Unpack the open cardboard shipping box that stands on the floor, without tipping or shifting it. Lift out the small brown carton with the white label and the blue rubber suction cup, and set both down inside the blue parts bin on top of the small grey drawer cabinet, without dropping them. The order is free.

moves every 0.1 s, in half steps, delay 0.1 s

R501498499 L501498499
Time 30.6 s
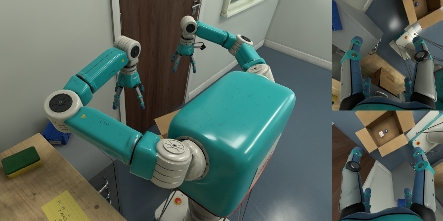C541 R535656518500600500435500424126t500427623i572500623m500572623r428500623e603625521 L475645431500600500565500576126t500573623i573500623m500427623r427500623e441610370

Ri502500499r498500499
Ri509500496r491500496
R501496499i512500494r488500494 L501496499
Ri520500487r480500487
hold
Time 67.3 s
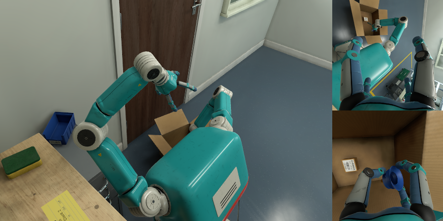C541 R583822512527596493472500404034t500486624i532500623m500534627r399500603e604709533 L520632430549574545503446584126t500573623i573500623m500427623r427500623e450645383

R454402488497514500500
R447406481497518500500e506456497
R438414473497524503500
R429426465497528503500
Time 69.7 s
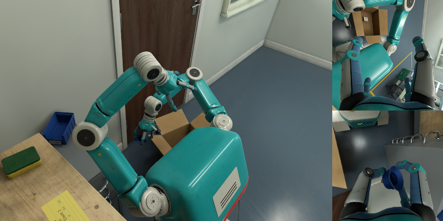C541 R485736457477593470403482518034t500487623i532500623m500534627r399500603e550676522 L520632430549574545503446584126t500573623i573500623m500427623r427500623e450644383

R430430452496536504500e452454443
R427432455496536504500e456454438
R426434457496534504500e454464437
R426442457497532503500e454472434
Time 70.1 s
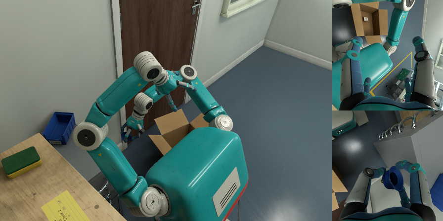C541 R466719445466591475414481547034t500487623i532500623m500534627r399500603e536664506 L520632430549574545503446584126t500573623i573500623m500427623r427500623e450645383

R420452457497528503500
R414466457499522504500
R410480459499514504500
R412490460500508503500
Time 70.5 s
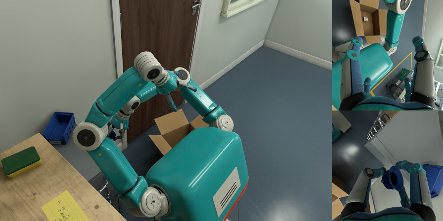C541 R450711438461590481424481562034t500487623i532500623m500534627r399500603e527662494 L520632430549574545503446584126t500573623i573500623m500427623r427500623e450645383

R416506464
R426524471e454540429
R445536480e468536446
R468540490e480530474
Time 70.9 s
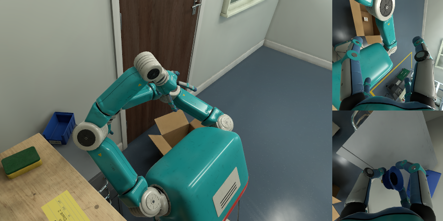C541 R432713430460590482426480565033t500487623i532500623m500534627r399500603e515670476 L520632430549574545503446584126t500573623i573500623m500427623r427500623e450645383

R487536496e490524496
R497528500499500501500e496516507
R501526501e496510507
R501518501
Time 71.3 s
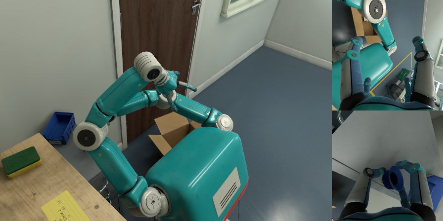C541 R427722429460590482427480565033t500487623i532500623m500534627r399500603e512675473 L520632430549574545503446584126t500573623i573500623m500427623r427500623e450645383

R501512499
hold
hold
hold
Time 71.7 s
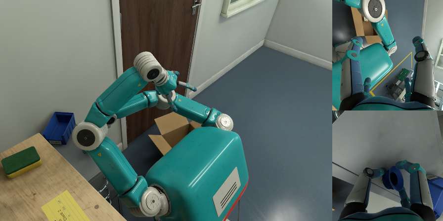C541 R427725429459590481427480565033t500487623i532500623m500534627r399500603e512676474 L520632430549574545503446584126t500573623i573500623m500427623r427500623e450644383

hold
hold
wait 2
R501496499
hold
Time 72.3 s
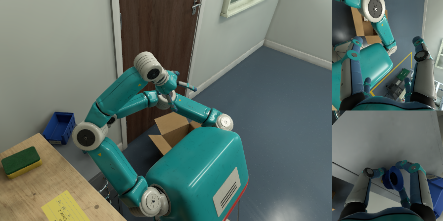C541 R427725429459589481427480565033t500487623i532500623m500534627r399500603e512676474 L520632430549574545503446584126t500573623i573500623m500427623r427500623e450644383

hold
R501500499
R503502500
R503502500
hold
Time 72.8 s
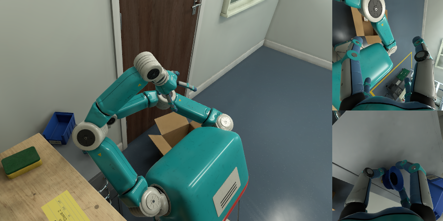C541 R428726429459589481427480565033t500487623i532500623m500534627r399500603e512676474 L520632430549574545503446584126t500573623i573500623m500427623r427500623e450644383

hold
Rt500500499m500493499
Rt500500499m500497500
Rt500499500m500501500
Rt500499500m500503500
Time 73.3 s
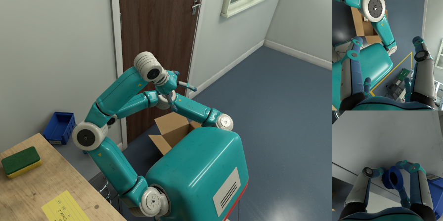C541 R428726429459589481427480565035t500485623i532500623m500533627r399500603e512676475 L520632430549574545503446584126t500573623i573500623m500427623r427500623e450644383

Rt500498500m500504499
Rt500496500m500505499
Rt500485500i526500502m500506498r502500502
Rt500479500i541500499m500510497r504500504
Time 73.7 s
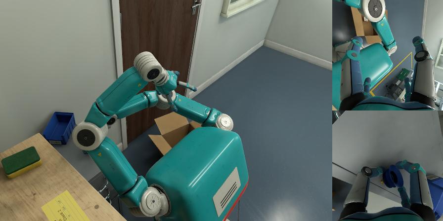C541 R428726429459589481427480565041t500483623i532500623m500537627r399500603e512676475 L520632430549574545503446584126t500573623i573500623m500427623r427500623e450644383

Rt500481499i545500494m500505497r504500504
Ri534500490m500500498
Ri524500488m500497499r502500502
Rt500497500i515500490
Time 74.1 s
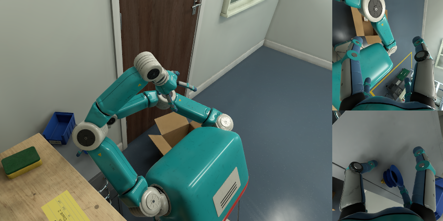C541 R428726429459589481427480565068t500462623i578500621m500543624r402500607e512676475 L520632430549574545503446584126t500573623i573500623m500427623r427500623e450644383

R500496500i511500492m500498500
R500486506
R502472510i504500497
R506454511t500501500
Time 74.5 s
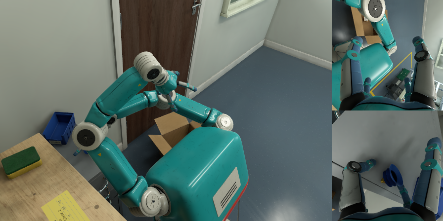C541 R428725429460590481427480565068t500459623i595500610m500541623r403500608e512676475 L520632430549574545503446584126t500573623i573500623m500427623r427500623e450644383

R512440508
R522436515503498500500
R535444524504494498500
R553484540507486495500e534474555
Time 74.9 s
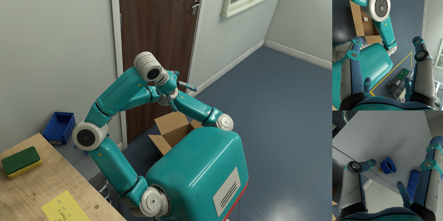C541 R430713432459590482426480564067t500460623i596500609m500540623r404500608e515671477 L520632430549574545503446584126t500573623i573500623m500427623r427500623e450644383

R565528551511480494500
R569552557514480494500
R571556556513480495500
R571556556511480494500
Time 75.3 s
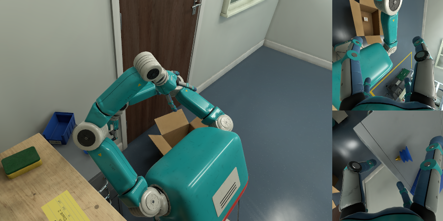C541 R445719444465593484417478551067t500460623i596500609m500540623r404500608e525668495 L520632430549574546503446584126t500573623i573500623m500427623r427500623e450645383

R571554559512480492500e541510562
R571552559512480492500e544506556
R569550557512480492500e542512552
R569552557511480494500e544516550
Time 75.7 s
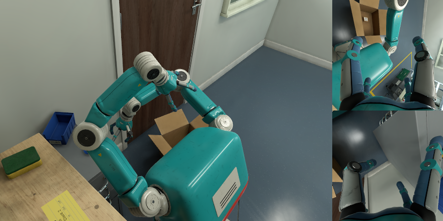C541 R459730456471595487410478538067t500460623i596500609m500540623r404500608e532670506 L520632430549574545503446584126t500573623i573500623m500427623r427500623e450645383

R571556559511480494500e546520550
R571550559511480494500e549514544
R571548559512480492500
R572548560512480492500
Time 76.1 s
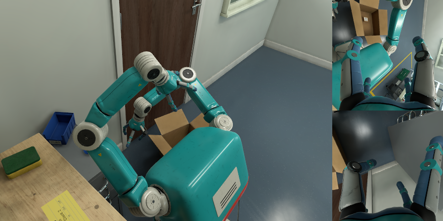C541 R475742469477597492405479521067t500460623i596500609m500540623r404500608e543673516 L520632430549574546503446584126t500573623i573500623m500427623r427500623e450645383

R575546560511480494500
R574544559511482494500
R574544559511482494500e558514528
R574546559511480494500e559510524
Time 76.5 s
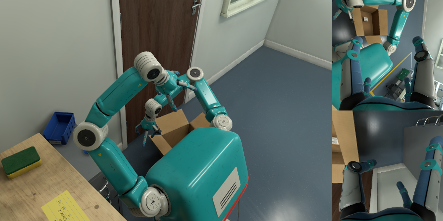C541 R491753482482598497402483505067t500460623i596500609m500540623r404500608e556678525 L520632430549574546503446584126t500573623i573500623m500427623r427500623e450645383

R572548560511480494500
R571550562511482494500
R570548563513482495500
R571546564513482495500
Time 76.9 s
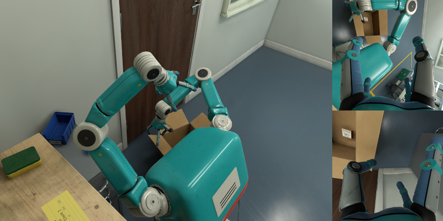C541 R507764496487599503401487489067t500460623i596500609m500540623r404500608e570681531 L520632430549574545503446584126t500573623i573500623m500427623r427500623e450645383

R574544564511482494500e567514509
R575542566511482494500
R574540564511482494500
R577538564511482494500
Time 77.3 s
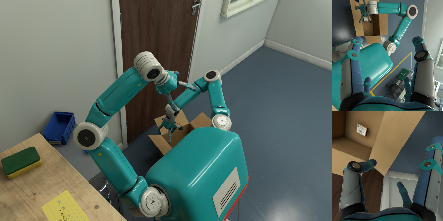C541 R525776512490599511404493472067t500460623i596500609m500540623r404500608e589686533 L520632430549574546503446584126t500573623i573500623m500427623r427500623e450645383

R577536564511482494500
R575538566510484495500
R573542566510484495500e555506490
R568552562510484495500e531508493
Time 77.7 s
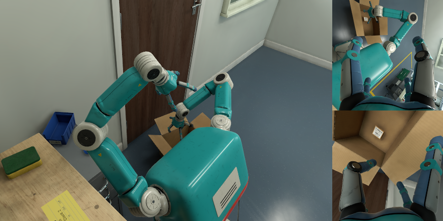C541 R542785527493598517409500460067t500460623i596500609m500540623r404500608e604689531 L520632430549574545503446584126t500573623i573500623m500427623r427500623e450645383

R561564555510486495500e518516501
R551576549508488497500e507534507
R542584540507490498500
R533592530506492497500
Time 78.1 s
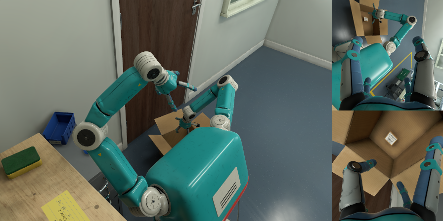C541 R554798538493597522413505451067t500460623i596500609m500540623r404500608e606692531 L520632430549574546503446584126t500573623i573500623m500427623r427500623e450644383

R524598521504494498500
R519602515503496500500
R513604509
R509602505
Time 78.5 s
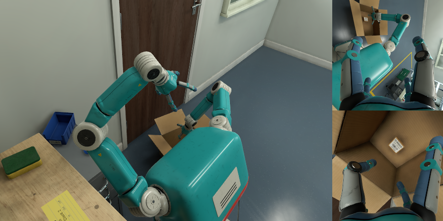C541 R559821543494597524416508447067t500460623i596500609m500540623r404500608e598706534 L520632430549574545503446584126t500573623i573500623m500427623r427500623e450645383

R507598501
R504586498e467574489
R501570499
R500552500
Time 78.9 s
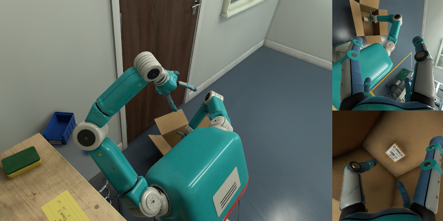C541 R561845544494597524416508447067t500460623i596500609m500540623r404500608e589727532 L520632430549574545503446584126t500573623i573500623m500427623r427500623e450644383

R500536500
R499516499
hold
hold
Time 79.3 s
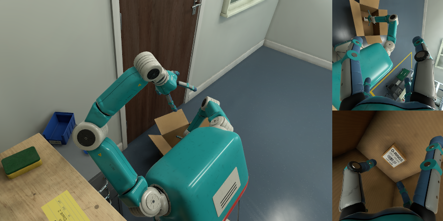C541 R561852544494597524416508447067t500460623i596500609m500540623r404500608e588731531 L520632430549574545503446584126t500573623i573500623m500427623r427500623e450644383

R500512500500498503500t500496500m500504500
R500532500500498506500t500490500m500510500
R503546497499498507500
R503552497499500507500
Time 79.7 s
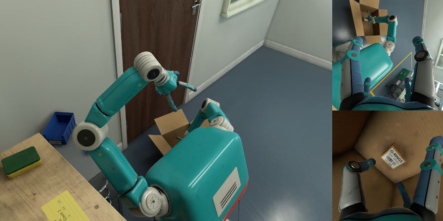C541 R561856544492597524416506446075t500456623i596500609m500544623r404500608e588735529 L520632430549574545503446584126t500573623i573500623m500427623r427500623e450644383

R503552497500500506500
R501548499499500504500
R500544500
R497538500
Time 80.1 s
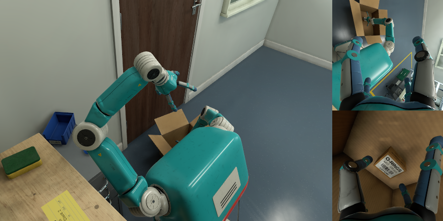C541 R561868543487596523416502446087t500450623i596500609m500550623r404500608e588746524 L520632430549574545503446584126t500573623i573500623m500427623r427500623e450644383

R497528500
R500518500
R500508500
hold
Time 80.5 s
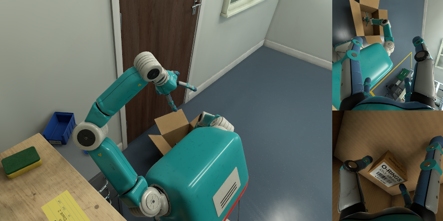C541 R561875543487597523416502446087t500450623i596500609m500550623r404500608e585754519 L520632430549574545503446584126t500573623i573500623m500427623r427500623e450644383

hold
hold
Rt500509500m500492500
Rt500513500m500488500
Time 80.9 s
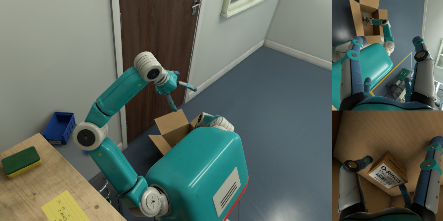C541 R561875543487596523416502446086t500450623i596500609m500550623r404500608e584754519 L520632430549574545503446584126t500573623i573500623m500427623r427500623e450644383

Rt500512500m500488500
Rt500501500m500498500
Rt500506499i499500501m500491498r502500502
Rt500514497i497500503m500479495r504500504
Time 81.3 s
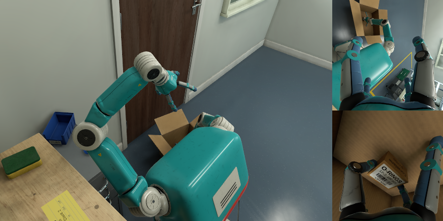C541 R561875543487596523416502446066t500461623i596500609m500541623r404500608e584754519 L520632430549574545503446584126t500573623i573500623m500427623r427500623e450644383

Rt500522493i494500505m500469489r505500504
Ri494500505r506500505
Rt500523493i494500504m500469489r505500504
Rt500522493i495500504r505500504
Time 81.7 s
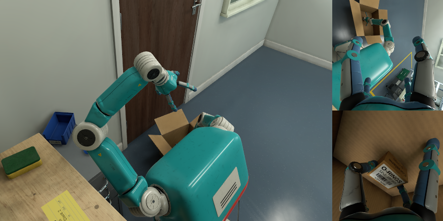C541 R561875543487596523416502446061t500463623i591500613m500538623r409500613e584754519 L520632430549574545503446584126t500573623i573500623m500427623r427500623e450644383

Ri495500504r505500504
Ri494500504
Rt500521493i497500502
R501488499
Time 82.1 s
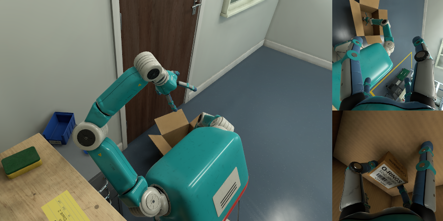C541 R561875543487596523416502446061t500464623i584500618m500538623r414500617e584754519 L520632430549574545503446584126t500573623i573500623m500427623r427500623e450644383

R501474499i499500501m500470490
R501454501
R501438501
R501422501i501500499
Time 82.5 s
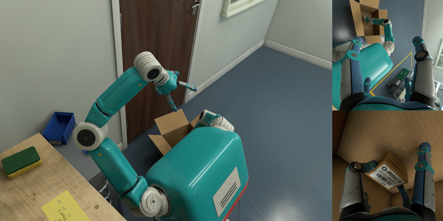C541 R561870543487596523416502446061t500464623i584500618m500538623r415500617e587749522 L520632430549574545503446584126t500573623i573500623m500427623r427500623e450644383

R499408499e523418540
R500400497e522412536
R499400499
R500408500
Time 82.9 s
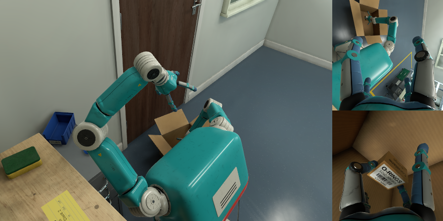C541 R561849543487596523416502446061t500464623i581500620m500538623r415500617e594727532 L520632430549574545503446584126t500573623i573500623m500427623r427500623e450645383

R501420501
R500438503
R500454500
R500472500
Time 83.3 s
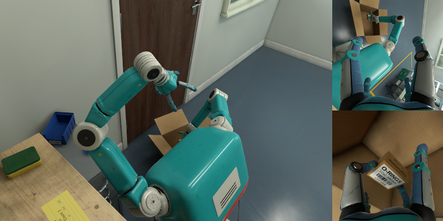C541 R561833543487596523416502446061t500464623i581500620m500538623r415500617e599715533 L520632430549574545503446584126t500573623i573500623m500427623r427500623e450645383

hold
R500496500
hold
hold
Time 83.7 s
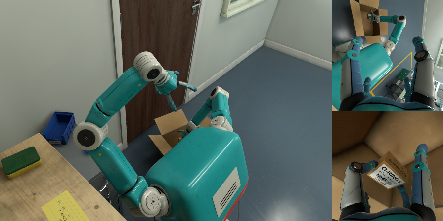C541 R561831543487596523416502446061t500464623i581500620m500538623r415500617e599714534 L520632430549574545503446584126t500573623i573500623m500427623r427500623e450645383

R500492500 L503494497
R500482500501500501500e510490495 L504484496501500501500e503488497
R499468501e518482492 L507472495e505476494
R499458501e518474489 L508462494e507466490
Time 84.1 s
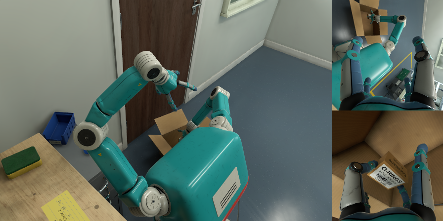C541 R561829543487596523416502446061t500464623i581500620m500538623r415500617e600713533 L520630430549574546503446584126t500573623i573500623m500427623r427500623e450643383

R500454500e518466489 L503456497e509460490
R500444500501500501500e521460489 L503446497501500501500e515454489
R500448500e517462491 L503450497e511458491
R500456500e509466490 L503456500e508460491
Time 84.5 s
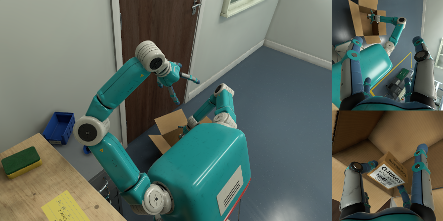C541 R560819544486596524416502446061t500464623i581500620m500538623r415500617e605705531 L521621429549574546504445584126t500573623i573500623m500427623r427500623e453634380

R499460499e507468490 L500458500e505462491
R501458499e508466491 L501458499e507460490
R500458500e507468493 L501460499e504462490
R500458500e508466491 L501458499e505462491
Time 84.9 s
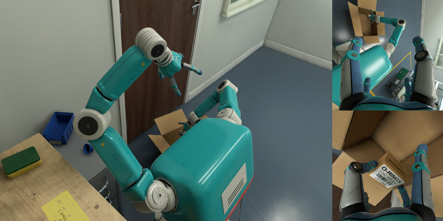C541 R560810544486596524416501446061t500464623i581500620m500538623r415500617e607697529 L522611429548574546504445584126t500573623i573500623m500427623r427500623e455625378

R501456499e508466491 L501456499e505460491
R501454499e508464491 L501454499e508458491
R501458499e505466491 L500458500e505462491
R501458499e507468493 L500460500e505462491
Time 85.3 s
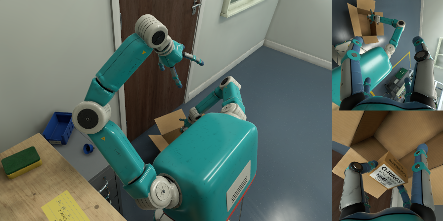C541 R560800544486596524416501446061t500464623i581500620m500538623r415500617e609689527 L522602429549574546504445584126t500573623i573500623m500427623r427500623e456616376

R501460499e508470491 L500460500e505464491
R501462499e508472491 L500460500e505464494
R501462499499500499500e508472491 L499460501e505464494
R501462499e508472491 L499462501499500499500e504464493
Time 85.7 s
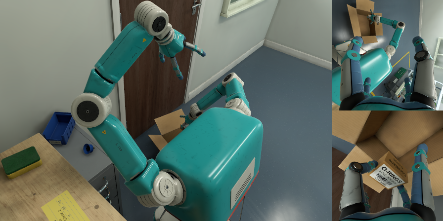C541 R560792544486596524416502446061t500464623i581500620m500538623r415500617e610682525 L521594429549574546504445584126t500573623i573500623m500427623r427500623e458608374

R503464497e509476490 L500466500e501466493
R503474497e508482488 L499474501e495472493
R501486499e508496491 L499484501e496484496
R501494499e507504495 L497494500
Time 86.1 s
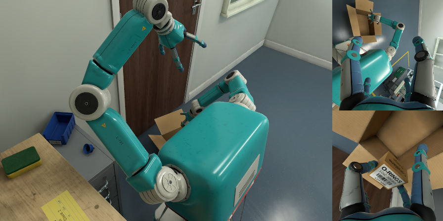C541 R561785543487596524416502446061t500464623i581500620m500538623r415500617e612677522 L521587430549574546503446584126t500573623i573500623m500427623r427500623e457600373

hold
R501492501500498500500 L501494499500500500500
hold
R500496500500500500500
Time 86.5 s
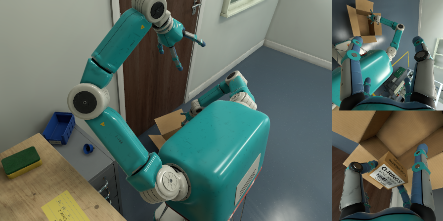C541 R561786543487596523416502445061t500464623i581500620m500538623r415500617e613678522 L520587430549574546503446584126t500573623i573500623m500427623r427500623e457601373

R494490492500498500500
R482480478500492500500
R468470463503484500500 L503496497
R458462451503478500500
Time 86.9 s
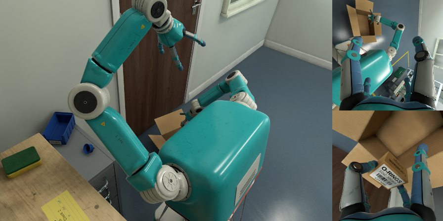C541 R559784541486596523418502443061t500464623i581500620m500538623r415500617e613677522 L520587430549574546503446584126t500573623i573500623m500427623r427500623e457601373

R450454442503474500500
R444448433503470500500
R441446428503468500500
R440444426503468500500
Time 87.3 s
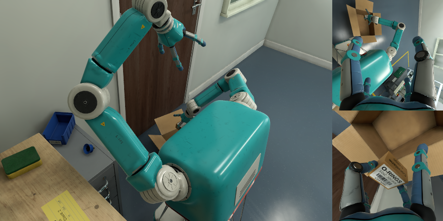C541 R548775529482596522431504428061t500464623i581500620m500538623r415500617e610674523 L520587430549574546503446584126t500573623i573500623m500427623r427500623e457601373

R440444426501468501500
R440442429501466501500
R440440429503466500500e451482507
R438438428503466500500
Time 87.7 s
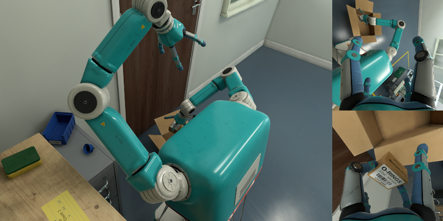C541 R533762511476595518454505412061t500464623i581500620m500538623r415500617e600671525 L520587430549574546503446584126t500573623i573500623m500427623r427500623e457600373

R438438428501466501500
R441442428500466500500
R441442428500466500500
R440440429501466501500
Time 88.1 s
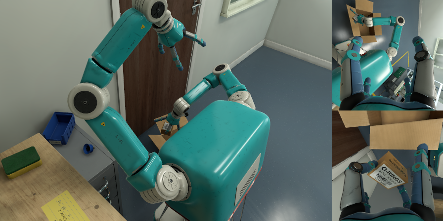C541 R521751497472595513475506403061t500464623i581500620m500538623r415500617e591669525 L520587430549574546503446584126t500573623i573500623m500427623r427500623e457600373

R441440431500466503500
R443440429500466503500
R441438428500464503500
R441438428501464501500
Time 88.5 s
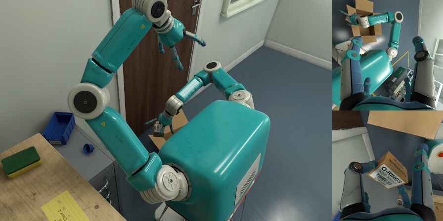C541 R508739481469595506501507400061t500464623i581500620m500538623r415500617e576665523 L520587430549574546503446584126t500573623i573500623m500427623r427500623e457600373

R443438426500464503500e427464474
R443440426500464503500e429466471
R441440428499464501500
R443438429497464503500
